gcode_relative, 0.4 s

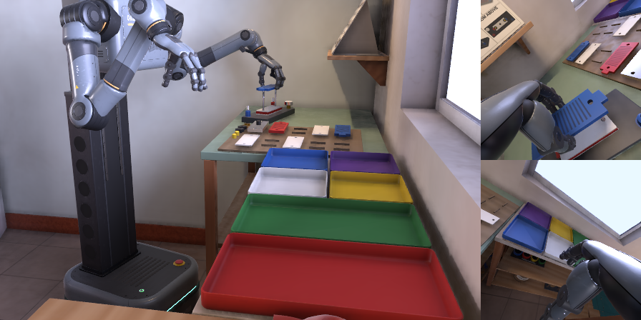R 453 -247 1042, 0 0 -100, 100 0 0, 96, tips 17 -13 122, 29 106 123, 6 107 125, -18 107 121. L 341 554 942, 0 -3 -100, -100 1 0, 50, tips 17 -13 124, 27 -80 125, 6 -80 124, -14 -43 57. Base. Camera 1195 -1297 1198, -46 85 -28, 88 48 0

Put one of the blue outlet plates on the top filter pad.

T2 G91 G1 X0.2 Y-0.7 Z-3.1 A0.0 B0.0 C0.0 S36.0
